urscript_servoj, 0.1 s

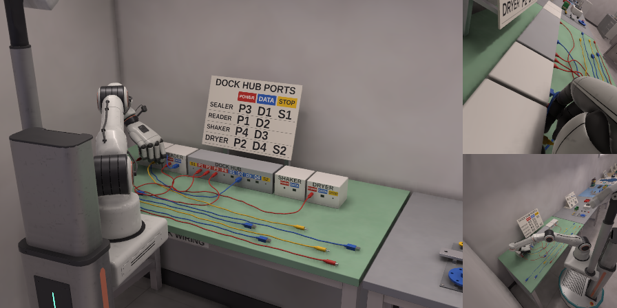R joints -32 60 51 -66 116 104, 683 241 31, 8 -2 -100, -27 -96 0, 7, tips 24 46 154, 25 88 156, 9 62 101, -14 57 93, -30 55 84. Torso joints 521. Base. Camera -1079 -851 831, 87 36 -35, 38 -92 -1
servoj([-0.5528, 1.0524, 0.8900, -1.1552, 2.0255, 1.8190])
rq_move(241)
set_thumb([0.024, 0.046, 0.154])
set_index([0.025, 0.088, 0.156])
set_middle([0.009, 0.062, 0.101])
set_ring([-0.014, 0.057, 0.093])
set_little([-0.030, 0.055, 0.084])
set_torso([0.521])
set_base([0.000, 0.000, 0.0000])

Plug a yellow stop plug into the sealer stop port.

servoj([-0.5547, 1.0476, 0.8992, -1.1521, 2.0214, 1.8244])
rq_move(238)
set_thumb([0.025, 0.044, 0.155])
set_middle([0.009, 0.062, 0.104])
set_ring([-0.014, 0.057, 0.094])
set_little([-0.030, 0.055, 0.085])
set_base([0.000, 0.000, -0.0004])
